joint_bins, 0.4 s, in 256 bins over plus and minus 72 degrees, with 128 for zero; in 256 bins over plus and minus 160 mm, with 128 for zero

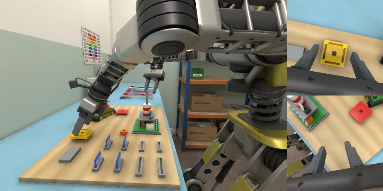R joints 88 79 -93 128 -85 57 -16, 379 -216 130, 23 45 -86, 88 -47 0, 42. L joints 92 20 -112 78 -114 57 71, 606 95 57, 50 1 -87, 1 -100 0, 72. Torso joints 379. Base. Camera 349 543 274, 8 -97 -22, -100 -8 0

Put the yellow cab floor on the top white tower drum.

127 131 128 126 130 127 122 98 127 127 128 126 128 128 128 166 128 128 128 128
